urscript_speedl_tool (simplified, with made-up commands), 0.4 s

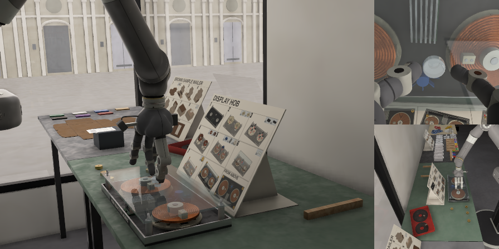R -97 339 1113, -3 100 5, -42 -5 91, 37, tips 0 -32 176, 30 109 170, 0 29 178, -30 105 171. Base. Camera 1292, -1 19 98, 100 4 0

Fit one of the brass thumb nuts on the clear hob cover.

speedl(in_tool([0.038, 0.176, -0.033, 0.02, 0.04, -0.62]), a=5)
rq_move(189)
set_thumb([0.000, -0.003, 0.000])
set_index([0.000, 0.025, -0.020])
set_middle([0.000, 0.002, 0.000])
set_ring([0.000, 0.029, -0.023])
set_base([0.000, 0.000, 0.000])
